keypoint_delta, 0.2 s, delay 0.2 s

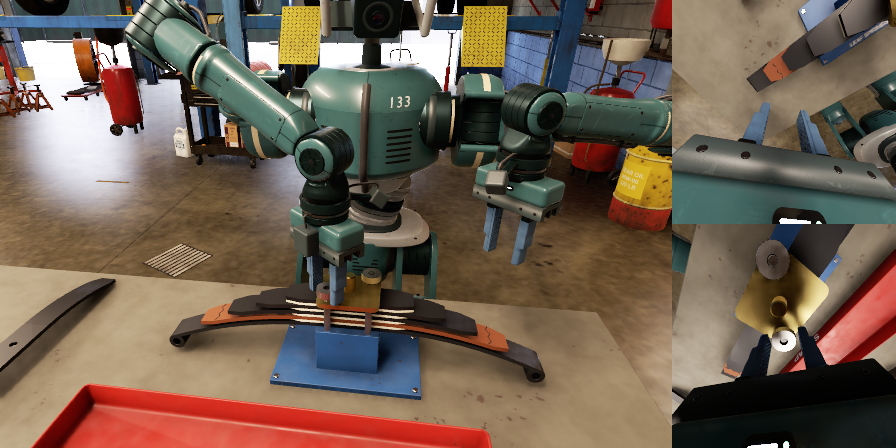R -15 374 532, 0 100 0, 64 0 -77, 39. L 255 325 565, 0 100 0, -58 0 81, 39. Base. Camera 540, 0 45 89, 100 0 0

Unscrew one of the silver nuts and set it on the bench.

R500500500541499493459499507 L500500500 B500500500
